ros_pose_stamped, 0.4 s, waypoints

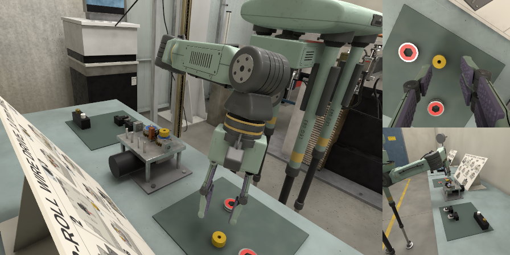R 694 262 82, 19 5 -98, 54 -84 6, 41. Base. Camera 958 459 390, -60 -68 -43, -77 63 9
pose: {position: {x: 0.6938, y: 0.2618, z: 0.0821}, orientation: {x: 0.954, y: 0.284, z: 0.098, w: 0.004}}
gripper: {position: 0.0414}
base: {forward: 0.0000, left: 0.0000, turn_left: 0.000}

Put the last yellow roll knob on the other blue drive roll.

pose: {position: {x: 0.6939, y: 0.2748, z: 0.0538}, orientation: {x: 0.965, y: 0.261, z: 0.001, w: 0.002}}
base: {forward: -0.0001, left: 0.0001, turn_left: 0.000}
